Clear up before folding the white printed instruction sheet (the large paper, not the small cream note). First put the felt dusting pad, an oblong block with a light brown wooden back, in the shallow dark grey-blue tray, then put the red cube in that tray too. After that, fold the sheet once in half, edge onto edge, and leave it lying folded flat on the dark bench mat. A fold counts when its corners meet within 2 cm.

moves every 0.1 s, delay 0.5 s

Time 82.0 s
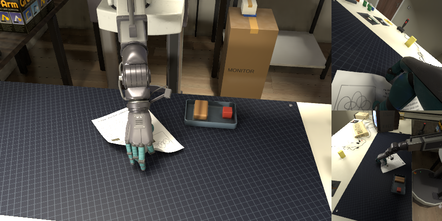C542 R491679398507600495502495400044t516505622i520539612m500588625r487562619l472581606e479626453

Rm502488499
Rm501490499
Rm501489498
Rm501490498
Rm501490498
Rm500491498
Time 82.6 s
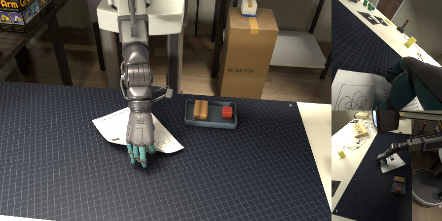C542 R491679398506600495503495400038t516504622i520539612m503576625r487562619l472580607e479626453

Rm500491497
Rm500491497
Rm501493497
hold
Ri501502502
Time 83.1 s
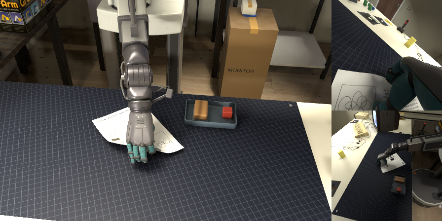C542 R491679398506600495503495400031t516504622i520539612m504561622r487562619l472580607e479626453

Ri504511506
Ri504511506
Ri503512505
Ri502513504
Ri501513504
